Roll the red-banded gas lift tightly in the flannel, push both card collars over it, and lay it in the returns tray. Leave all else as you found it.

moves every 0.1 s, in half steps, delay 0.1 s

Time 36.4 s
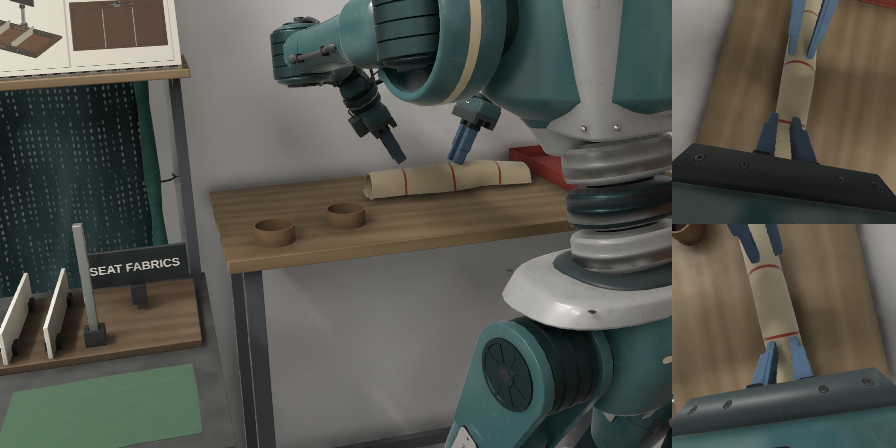C518 R556588611460591491479500598018e639517575 L528587604548586519522509403018e488525522

R494510545 L489526527
R497498528 L499518520
R499484510502500496540 L499512506500500500500
R496482493505500485540
R495492484507500474540 L500512500
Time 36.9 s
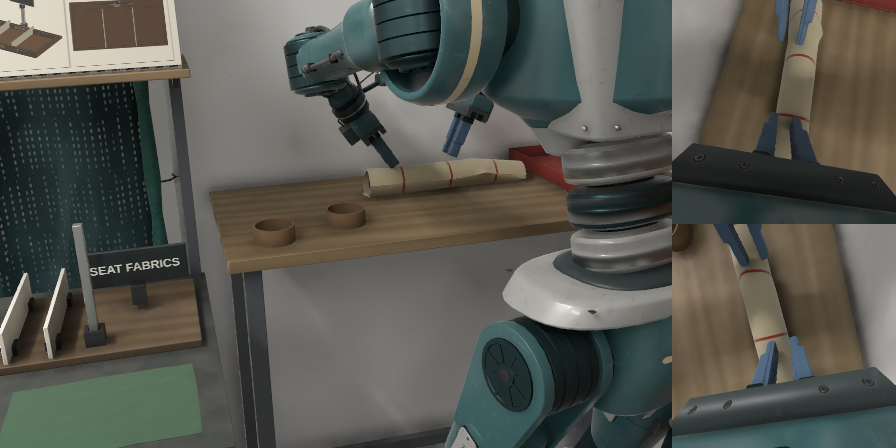C518 R555586618462592492479500598023e632518576 L526590607553583519521509403018e493528523

R493498483506500470540e459464503
R495498484507500467540
R497498488507500467540
R500498488505500468533
R500500493504500481500
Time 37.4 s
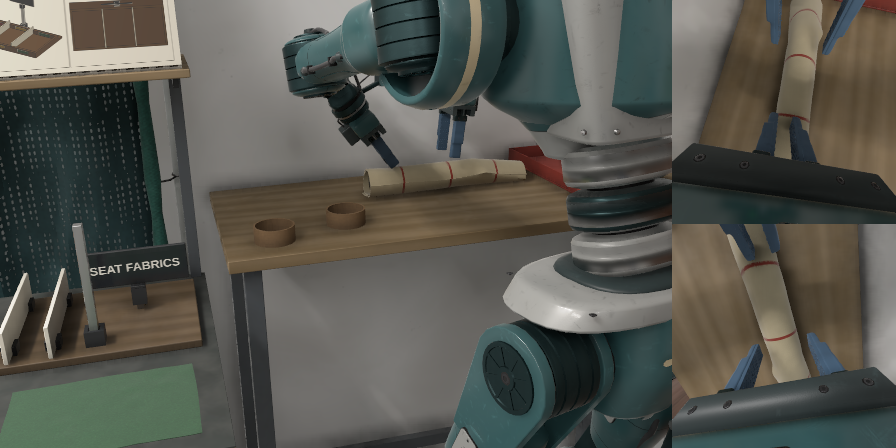C518 R554585613491600498479500598068e621510576 L526590607553583519521509403018e492529523

hold
hold
hold
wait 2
R499502503
hold
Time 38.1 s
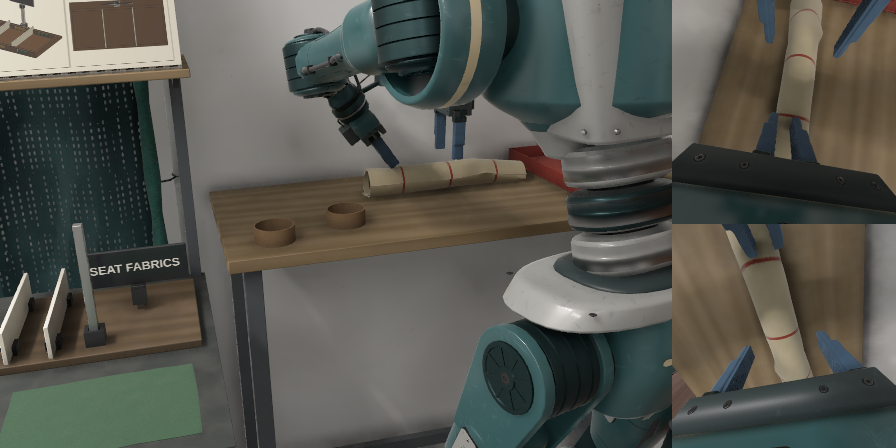C518 R554585612496600499479500598087e618508576 L526590607553583519521509403018e492529523

hold
R498502501
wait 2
R493528497501496497500
R486552493501492494500
R482560490501492494500
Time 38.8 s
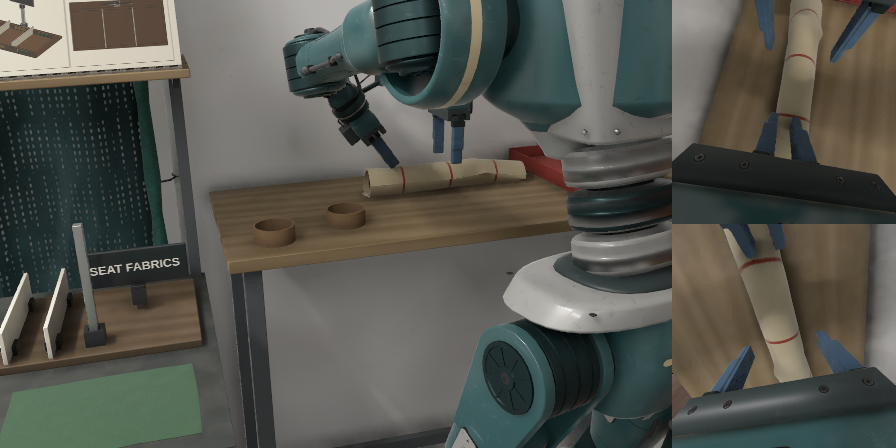C518 R553589612498600500477500597087e616510576 L526590607553583519521509403018e492529523

R480550492501494497500
R481542493
R484532498502500499460
R493516500502500499460
R497506499500500500460
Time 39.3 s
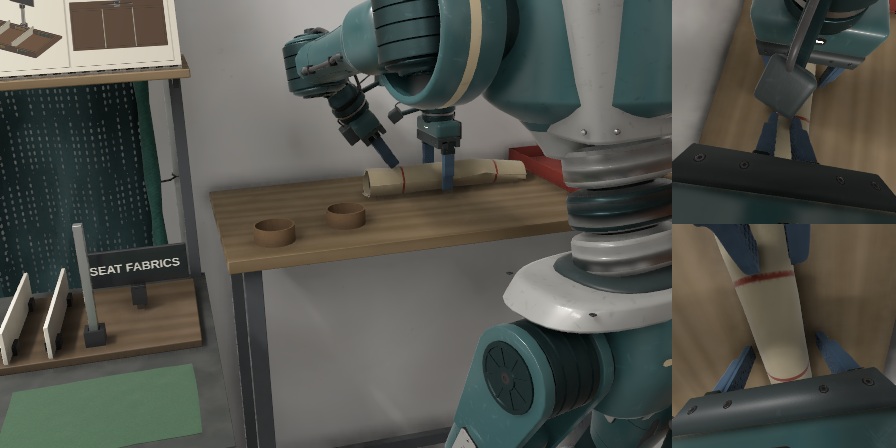C518 R548600610500600500474500596080e608518574 L526590607553583519521509403018e492529523

R499502503500500500460
R498502501500500500460
R500500500500500500460
R500500500498500501490
R500500500498500501490
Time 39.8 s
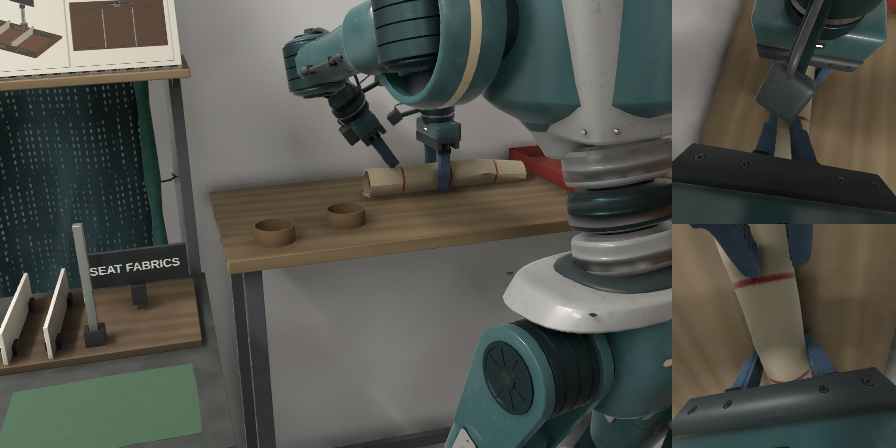C518 R548600610500600501474499596052e608518574 L526590607553583519521509403018e492529523

R500500500500500500490 L497508499499500503540
L486484497499500503540
L475458490498496504540
L477456477491480508540
L487474463485464514540e433454467
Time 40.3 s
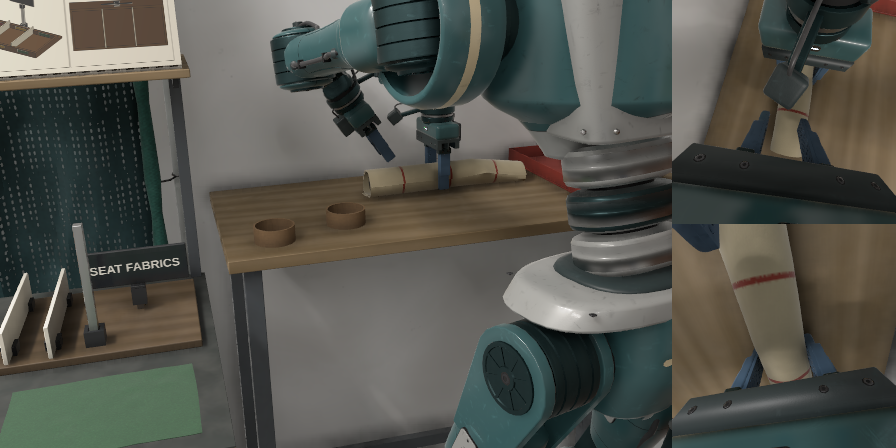C518 R548600610500600500474500597052e608518574 L522584606550584519525508403044e488526522

R507480500 L492486455480452518540e444446470
R519450500 L492488448477446520537e457438475
R533432500500500500500 L490492442476444518500
R550424496 L488492441476444518500
R561438494500502500500 L487494439475442521500
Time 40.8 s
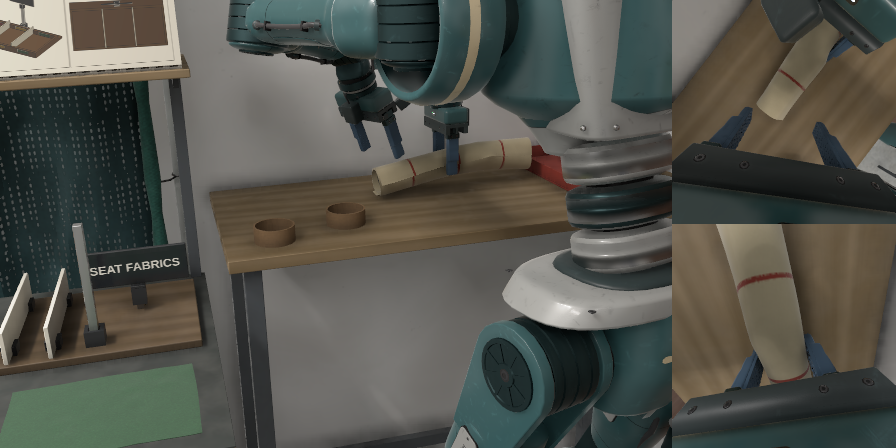C518 R554591610500600500474500596052e614512575 L519580592525595521566500425089e474512515

R565456493500506500500 L488496441475442521500
R569470493498510501500 L486500442475444521500
R569474493498510501500 L483502442475444521500
R567478492500510500500 L485504445488444518500
R562480493500510500500 L486504449504448514500
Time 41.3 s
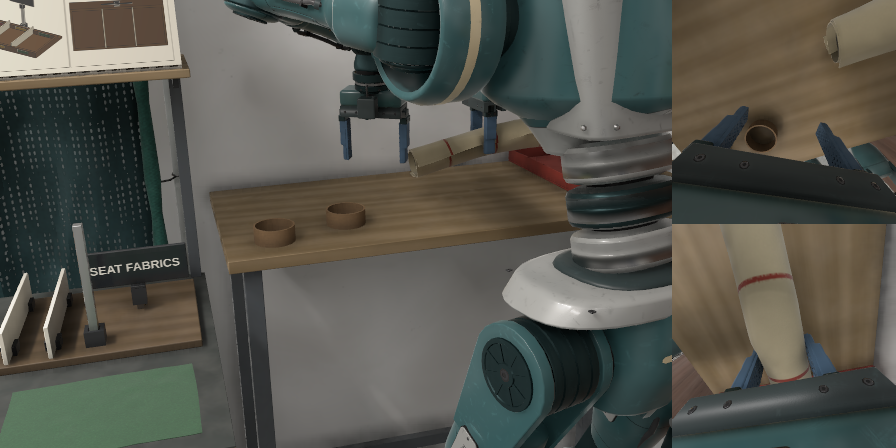C518 R572582608500600500480500598052e634503576 L515580577497600507595505470095e475500515

R559484492500510500500 L483508456522450512500
R556486494500510500500 L482508462535454510500
R552488495500510500500 L483510463543456510500
R547488495500510500500 L483512463544454509500
R533490495500508500500 L482514466546454508500
